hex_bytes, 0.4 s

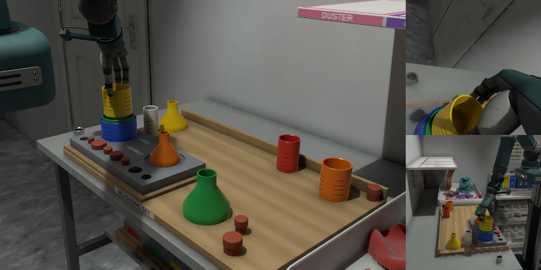R -218 297 1083, 1 100 0, 14 0 99, 64, tips 15 6 125, 21 85 126, 4 85 125. Base. Camera 477, 0 37 93, 100 -1 0

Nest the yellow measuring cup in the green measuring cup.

7EC7DF8578008008007C0800800800800800800800800800800800800
